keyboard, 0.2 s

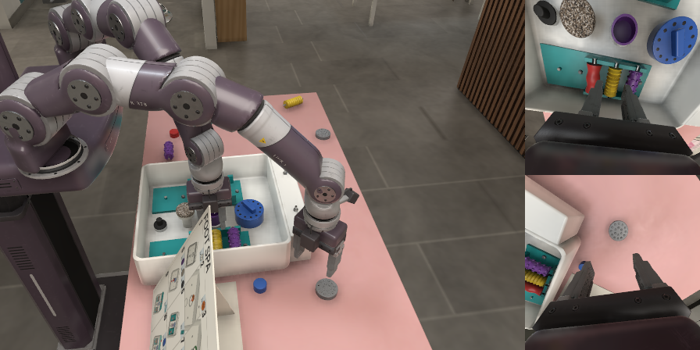R 113 724 559, 0 100 0, 79 0 -61, 70. L -117 747 683, 0 100 -1, 99 0 16, 35. Base. Camera 1637, 0 66 75, 100 0 0

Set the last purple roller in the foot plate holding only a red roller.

L> a9 r22 w29
